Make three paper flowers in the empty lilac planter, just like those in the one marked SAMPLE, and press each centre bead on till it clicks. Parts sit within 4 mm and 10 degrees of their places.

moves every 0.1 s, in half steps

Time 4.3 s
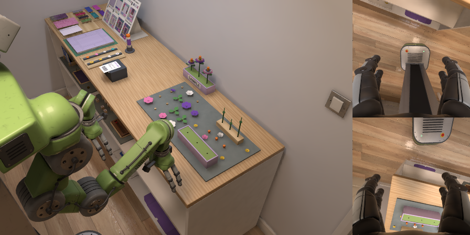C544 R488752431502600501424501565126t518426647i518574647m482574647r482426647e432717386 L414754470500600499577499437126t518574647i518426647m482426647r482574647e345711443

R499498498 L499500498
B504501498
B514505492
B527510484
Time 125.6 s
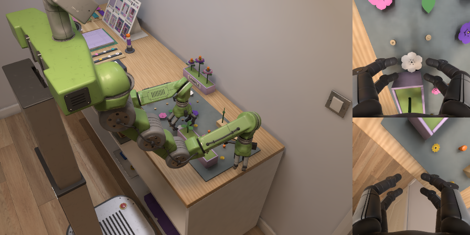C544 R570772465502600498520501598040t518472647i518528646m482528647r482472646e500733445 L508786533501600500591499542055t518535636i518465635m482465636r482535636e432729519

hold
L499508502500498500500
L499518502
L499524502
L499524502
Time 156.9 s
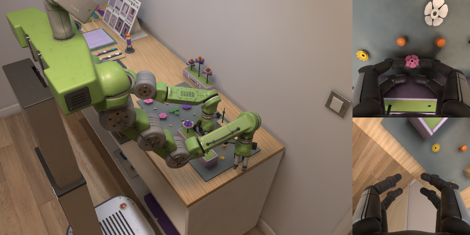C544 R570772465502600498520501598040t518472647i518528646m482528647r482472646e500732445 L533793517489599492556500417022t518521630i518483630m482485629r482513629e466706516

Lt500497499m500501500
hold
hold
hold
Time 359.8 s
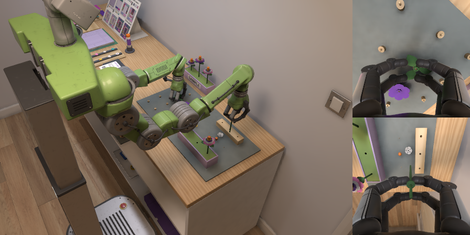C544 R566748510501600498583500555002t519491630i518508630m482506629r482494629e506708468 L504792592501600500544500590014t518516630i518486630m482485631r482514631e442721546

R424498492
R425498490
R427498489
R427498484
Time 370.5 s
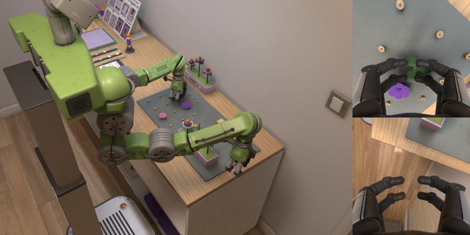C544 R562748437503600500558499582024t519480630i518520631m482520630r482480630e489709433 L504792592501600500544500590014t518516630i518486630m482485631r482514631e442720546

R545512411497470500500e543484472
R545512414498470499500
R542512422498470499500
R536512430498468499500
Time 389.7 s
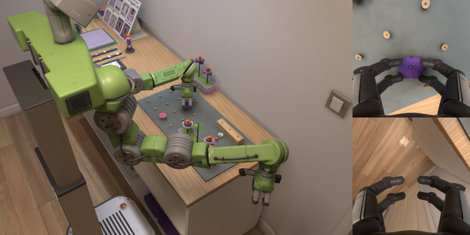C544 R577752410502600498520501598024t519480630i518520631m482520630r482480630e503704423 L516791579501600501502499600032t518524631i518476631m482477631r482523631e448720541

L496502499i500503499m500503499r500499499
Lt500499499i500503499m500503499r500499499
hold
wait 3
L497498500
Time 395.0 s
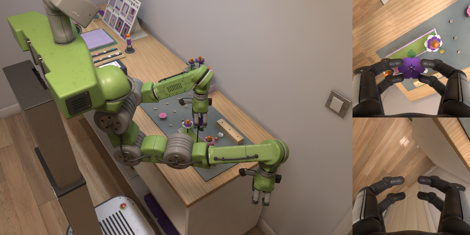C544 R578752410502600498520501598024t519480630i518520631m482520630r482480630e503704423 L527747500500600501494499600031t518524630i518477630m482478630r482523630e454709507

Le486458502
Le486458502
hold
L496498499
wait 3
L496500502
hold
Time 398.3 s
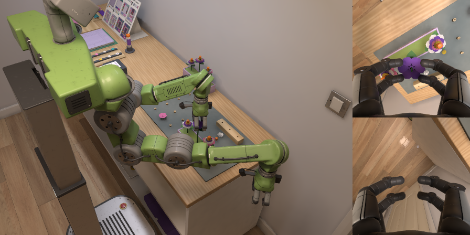C544 R578752410502600498520501598024t519480630i518520631m482520630r482480630e503705423 L527752500500600501494499600031t518524630i518477630m482478630r482523630e453711507

L496506502
L497504500
hold
hold
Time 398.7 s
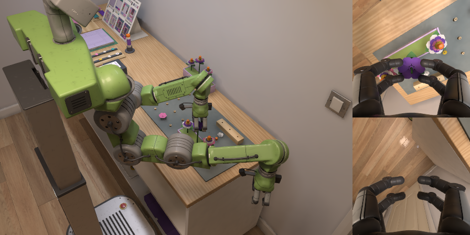C544 R578752410502600498520501598024t519480630i518520631m482520630r482480630e503705423 L527753500500600501494499600031t519524630i518477630m482478630r482523630e453712507

hold
L496500502
hold
Lt500499500i500502500m500502500r500498500
Lt500501500i500499500m500498500r500502500
Lt500505501i500494500m500493500r500506500
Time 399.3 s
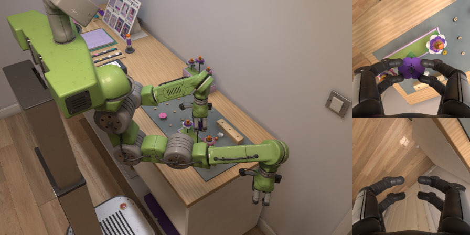C544 R578752410502600498520501598024t519480630i518520631m482520630r482480630e503705423 L527754501500600501494499600032t519524630i518477630m482478630r482523630e453712507

Lm500492500r500507500
Li500494500m500493500
Lt500501500i500496501r500502501
Li500499500m500499500
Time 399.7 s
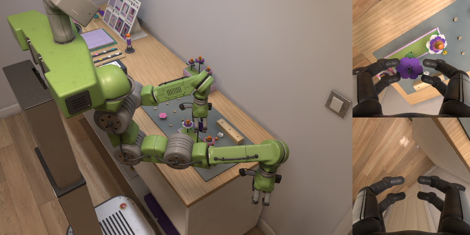C544 R578752410502600498520501598024t519480630i518520631m482520630r482480630e503705423 L527754501500600501494499600043t519529631i518470630m482470630r482529630e453712507

Lm500501500
Li500501500
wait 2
L497498498
L499496494
L499490494
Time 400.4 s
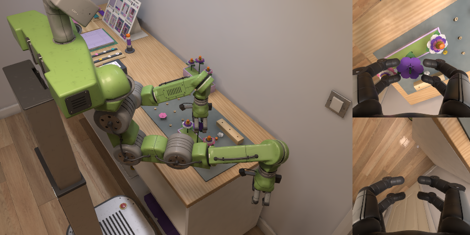C544 R578752410502600498520501598024t519480630i518520631m482520630r482480630e503705423 L527753500500600501494499600043t519529631i518471631m482471630r482529631e453712507

L498484496
L497476498
L497468500
L496462502
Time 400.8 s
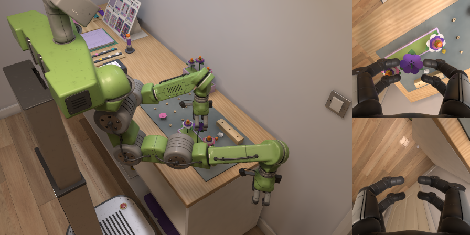C544 R578752410502600498520501598024t519480630i518520631m482520630r482480630e503705423 L527749499500600501494499600043t519529631i518471631m482471630r482529631e454709506

L493462507
L479466522
L466472540500504500500
L452484559500512500500
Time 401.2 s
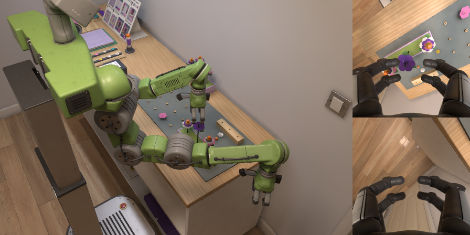C544 R578752410502600498520501598024t519480630i518520631m482520630r482480630e503705423 L524742504501600501495499600043t519529631i518471631m482471630r482529631e451705508

L445496569500520500500
L441504578500524500500
L441508578500526503500r500499500
L441518578500526503500t500497499i500504499m500504499r500496498
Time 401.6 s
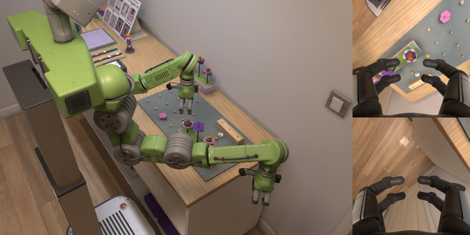C544 R577752410502600498520501598024t519480630i518520631m482520630r482480630e503705423 L512743520501600500513500599042t519529631i518471631m482471630r482529631e440706514

L440530575502526501500t500498500i500502500m500502500r500498500
L441540571502526501500t500498499i500502499m500502499r500497499
L442544569502524501500t500498499i500503499m500503499r500497499
L443548568502524501500t500501500i500501500m500500501r500499500
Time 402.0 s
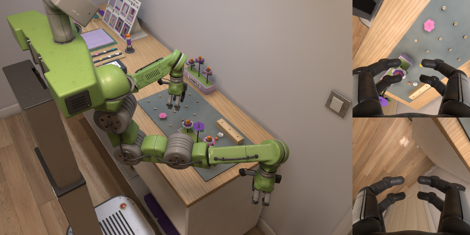C544 R578752410502600498520501598024t519480630i518520631m482520630r482480630e503705423 L500751535501600500531499595036t519526630i518474630m482474629r482525630e429711519

L445550566500524500500t500499500i500503500m500503500r500497500
L447552566500526500500t500499501i500501501m500501501r500499501
L449552564502526501500t500499500i500501500m500502500r500498500
L454556560502524501500t500497499i500504499m500504499r500496499
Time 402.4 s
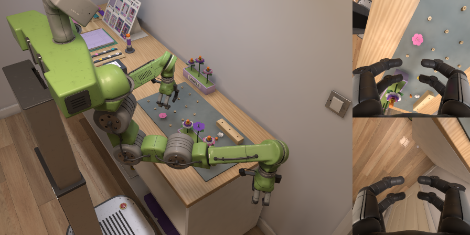C544 R577752410502600498520501598024t519480630i518520631m482520630r482480630e503705423 L490762548501600500548499588034t519525630i518476630m482476630r482523630e421717521

L458562554502522501500t500499500i500501500m500501500r500499500
L467576542500520500500t500497500i500504499m500504499r500497499
L476584530500516500500t500500501i500499501m500499501r500502501
L481584519
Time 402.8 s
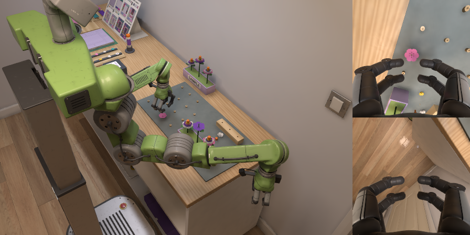C544 R577752410502600498520501598024t519480630i518520631m482520630r482480630e503705423 L484778556500600499559500581030t519523630i518478630m482478630r482522630e416724522

L487578511501504498500
L492564504
L494544501i500499500m500499500
L496526499
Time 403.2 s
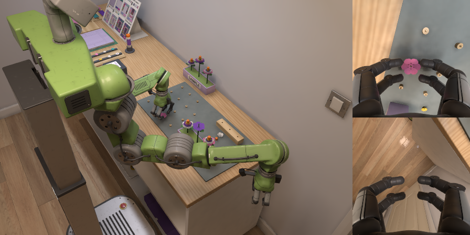C544 R578752410502600498520501598024t519480630i518520631m482520630r482480630e503705423 L483790557501600500559500580032t519524631i518476630m482476631r482523631e415729522

L498514499
L500506500
L497504500
hold
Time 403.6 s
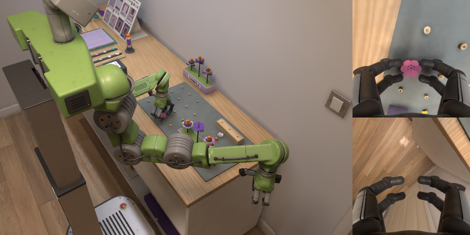C544 R578752410502600498520501598024t519480630i518520631m482520630r482480630e503705423 L483792557501600500559500580032t519524631i518476630m482476631r482523631e414730521

hold
L497500500
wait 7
L497498500t500498500i500502500m500502500r500498500
Lt500497499i500503499m500503499r500497499
Lt500498500i500502500m500502500r500498500
Lt500499499i500502499m500502499r500498499
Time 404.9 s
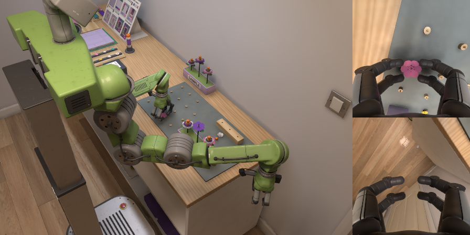C544 R578752410502600498520501598024t519480630i518520631m482520630r482480630e503705423 L483792557501600500559499580027t519521630i518479630m482479630r482521630e414730521

Lt500499499i500502499m500502499r500498499
Lt500497501i500504501m500504501r500496501
Lt500496501i500504501m500504501r500496501
Li500504501m500504501r500496501
Lt500501500i500501500m500501500r500499500
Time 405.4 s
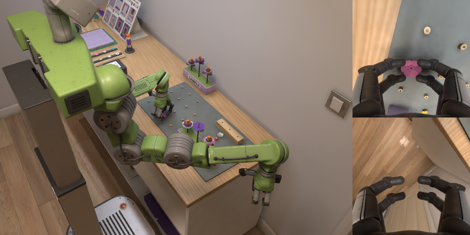C544 R577752410502600498520501598024t519480630i518520631m482520630r482480630e503705423 L483791557501600500559499580021t519518631i518482631m482482631r482518631e414730521

Lt500500499i500503498m500503498r500497498
hold
hold
hold
Li500502500
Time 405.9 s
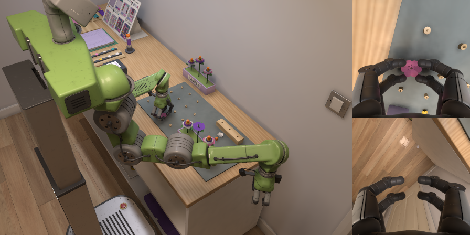C544 R578752410502600498520501598024t519480630i518520631m482520630r482480630e503705423 L483792557501600500559499580020t519519630i518483630m482483630r482517630e414730521

hold
L497498500
L497494500
L498494499i500502499
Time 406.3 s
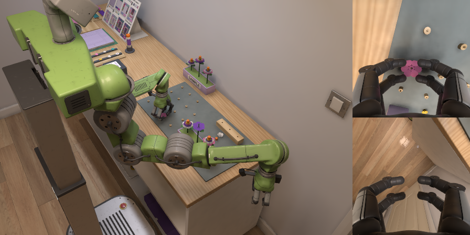C544 R578752410502600498520501598024t519480630i518520631m482520630r482480630e503705423 L483791557501600500559500580020t519519630i518483630m482483630r482517630e414730521

L498494499
hold
hold
hold
L497496500
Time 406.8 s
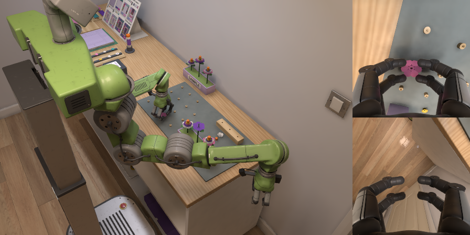C544 R578752410502600498520501598024t519480630i518520631m482520630r482480630e503705423 L483791556501600500559500580020t519519630i518483630m482483630r482517630e414730521

L497492500
L497488500
L499484502
L499478502
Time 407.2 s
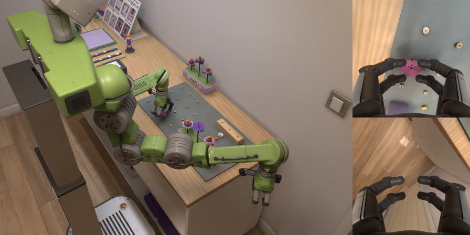C544 R578752410502600498520501598024t519480630i518520631m482520630r482480630e503705423 L483788557501600500559499580020t519519630i518483630m482483630r482517630e414729521

L500470500
L500456497500498500500
L502444494500496500500
L508434489
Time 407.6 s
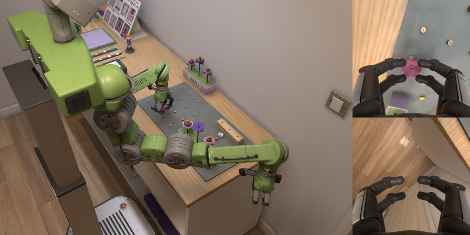C544 R578752410502600498520501598024t519480630i518520631m482520630r482480630e503705423 L484779556501600500558499582020t519519630i518483630m482483630r482517630e415727521

L514430481499496502500
L518428476499494502500
L520428473500494500500
L522432469500494500500
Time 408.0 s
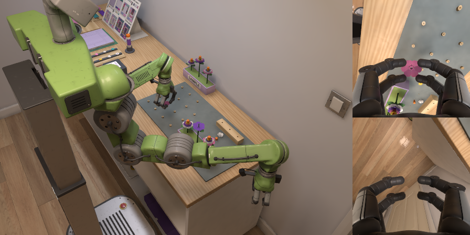C544 R578752410502600498520501598024t519480630i518520631m482520630r482480630e503705423 L488764551501600500555499584020t519519630i518483630m482483630r482517630e418720522

L523438465499494502500
L527444460499494502500
L531448454500494500500
L536456447500494500500
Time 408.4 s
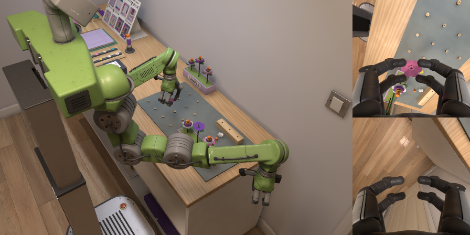C544 R578752410502600498520501598024t519480630i518520631m482520630r482480630e503705423 L495753542501600501551499586020t519519630i518483630m482483630r482517630e423713521

L538464444500496500500
L540470442500496500500
L541468441498494499500
L540468442498494499500
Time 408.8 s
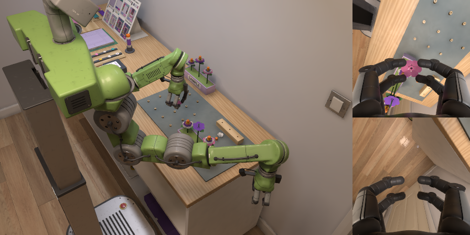C544 R578752410502600498520501598024t519480630i518520631m482520630r482480630e503705423 L504746530500600501548499588020t519519630i518483630m482483630r482517630e430709518

L540468442498494499500
Re503502500 L541472441498494499500e540470482
L542476439498494499500
L543484437
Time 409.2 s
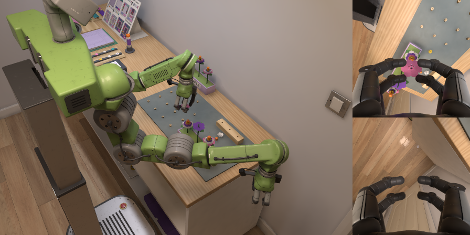C544 R578752410502600498520501598024t519480630i518520631m482520630r482480630e503705423 L513741517500600500544500590020t519519630i518483630m482483630r482517630e439703514

L545492439500494497500
L545498441500494497500
L544502443
L540506445498498499500
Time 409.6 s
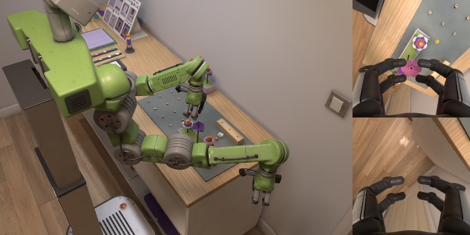C544 R578752410502600498520501598024t519480630i518520631m482520630r482480630e503705423 L523741505500600500542500591020t519519630i518483630m482483630r482517630e448702510

L535508451
L521518471
L508524489500500497500
L497522500
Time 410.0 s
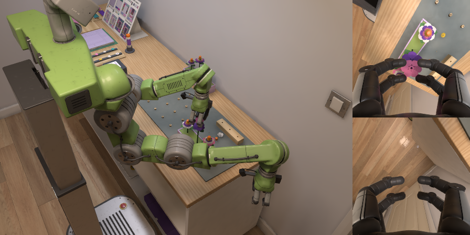C544 R578752410502600498520501598024t519480630i518520631m482520630r482480630e503705423 L527745499500600500541500591020t519519630i518483630m482483630r482517630e453704506

L496510502
L496504502
L496502502
hold
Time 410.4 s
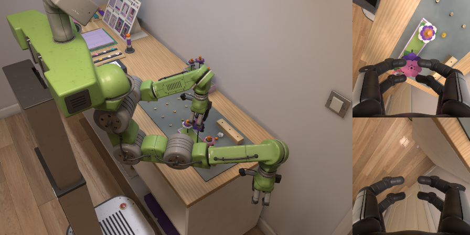C544 R578752410502600498520501598024t519480630i518520631m482520630r482480630e503705423 L527747499501600500541500591020t519519630i518483630m482483630r482517630e453705507

L497500500
hold
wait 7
L496500499
hold
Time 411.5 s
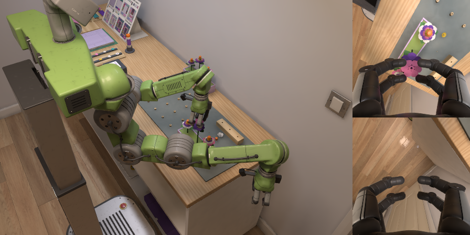C544 R578752410502600498520501598024t519480630i518520631m482520630r482480630e503705423 L527747499501600500541500591020t519519630i518483630m482483630r482517630e453706507

hold
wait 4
L497500500
hold
L497502500
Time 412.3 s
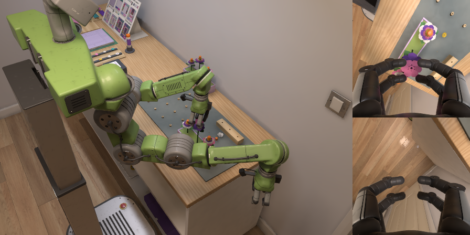C544 R578752410502600498520501598024t519480630i518520631m482520630r482480630e503705423 L527747499501600500541500591020t519519630i518483630m482483630r482517630e453706507

hold
L496502499
L496502499
L497504500
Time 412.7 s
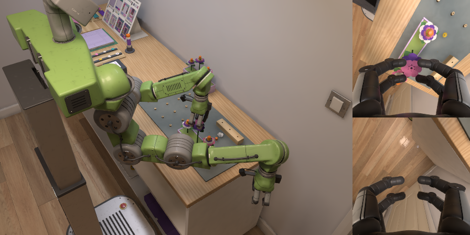C544 R578752410502600498520501598024t519480630i518520631m482520630r482480630e503705423 L527748499501600500541500591020t519519630i518483630m482483630r482517630e453706506

hold
hold
Li500501500
Lm500501500
hold
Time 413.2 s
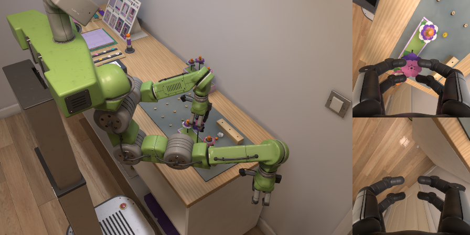C544 R578752410502600498520501598024t519480630i518520631m482520630r482480630e503705423 L527748499501600500541500591020t519519630i518483630m482483630r482517630e453707506

L496502502
L496504502
L496506502
L497508500
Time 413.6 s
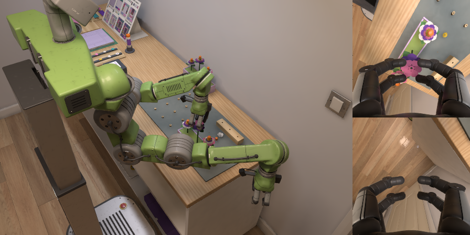C544 R578752410502600498520501598024t519480630i518520631m482520630r482480630e503705423 L527749499501600500541500591020t519519630i518483630m482483630r482517630e453707507

L497510500
L496510499
L496508499
L496506502m500502499
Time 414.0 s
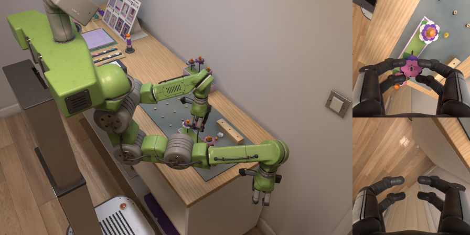C544 R578752410502600498520501598024t519480630i518520631m482520630r482480630e503705423 L527752499501600500541500591020t519519630i518483630m482483630r482517630e452709507

L496504502
L496502502
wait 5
Lm500501500r500499500
Lt500501500i500499500m500499500r500501500
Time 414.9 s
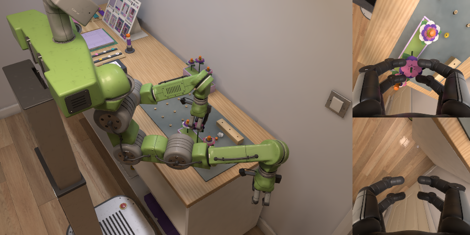C544 R578752410502600498520501598024t519480630i518520631m482520630r482480630e503705423 L527752499501600500541500591020t519519630i518483630m482483630r482517630e452709507

Lt500502500i500498500m500498500r500502500
Lt500503500i500497500m500497500r500503500
Lt500502500i500497500
Lm500498500r500502500
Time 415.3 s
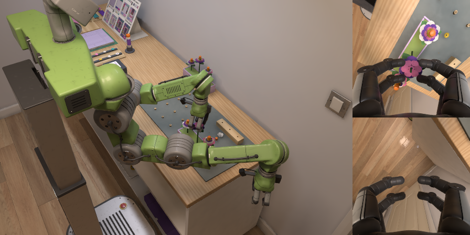C544 R578752410502600498520501598024t519480630i518520631m482520630r482480630e503705423 L527752499501600500541500591025t519521630i518480630m482481630r482519630e452709507

hold
Lt500501500i500497500m500497500r500503500
Lt500504500i500495500m500495500r500505500
hold
hold
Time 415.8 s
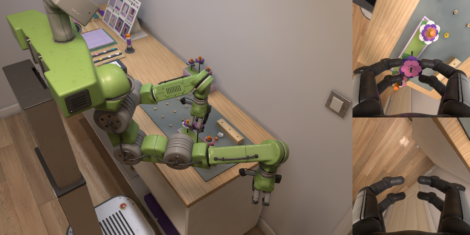C544 R578752410502600498520501598024t519480630i518520631m482520630r482480630e503705423 L527752499501600500541500591033t519525630i518476631m482476630r482524630e452709507

hold
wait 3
L496492502
L496484502
L497474500
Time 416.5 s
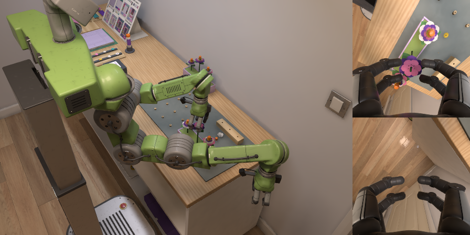C544 R578752410502600498520501598024t519480630i518520631m482520630r482480630e503705423 L527751500501600500541500591035t519525630i518475631m482475630r482525630e452709507

L497468500
L497472500
L497478500
L497478500500504500500
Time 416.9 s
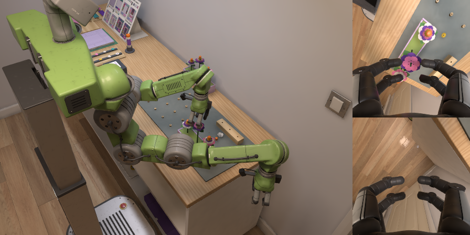C544 R578752410502600498520501598024t519480630i518520631m482520630r482480630e503705423 L527746500501600500541500591035t519525630i518475631m482475630r482525630e453705507

L502472501500512500500
L508474506500524500500
Re503502500 L517478510500532500500i500501500e518462503
L524486515500538500500
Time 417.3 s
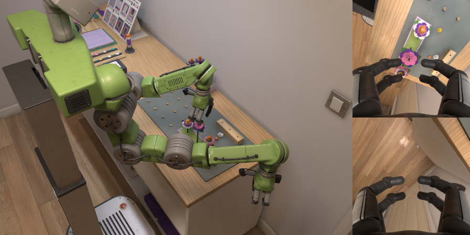C544 R577752410502600498520501598024t519480630i518520631m482520630r482480630e503705423 L529741500500600500554500584035t519526630i518475631m482475630r482525630e455700507

L530492517500538500500t500498500
L529498518501538498500t500496500i500503499m500503499r500497499
L529494518500540497500t500498500i500502500m500502500r500498500
L527496517500540497500i500502499m500502500r500498500
